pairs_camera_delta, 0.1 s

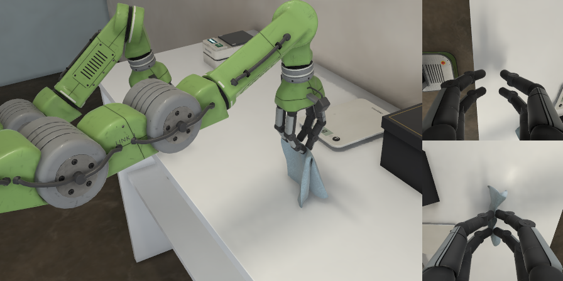R 186 0 1068, 15 82 55, -89 36 -29, 0, tips 18 -3 147, 18 11 148, -18 8 147, -18 -8 147. L -113 -56 1262, 26 77 58, 86 -46 22, 25, tips 19 20 147, 18 -20 146, -18 -20 147, -18 20 147. Camera 1599, -7 -85 -52

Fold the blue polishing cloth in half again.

R: position x=-27 y=+13 z=-8 rotation rx=-1.0 ry=-1.0 rz=+1.7 grip=+1 thumb thumb_x=+0 thumb_y=+11 thumb_z=-6 index index_x=+0 index_y=-19 index_z=-8 middle middle_x=+0 middle_y=-16 middle_z=-8 ring ring_x=+0 ring_y=+15 ring_z=-7 | L: position x=+0 y=+0 z=+0 grip=+1 thumb thumb_x=+0 thumb_y=+1 thumb_z=+0 index index_x=+0 index_y=-1 index_z=+0 middle middle_x=+0 middle_y=+0 middle_z=+0 ring ring_x=+0 ring_y=+1 ring_z=+0
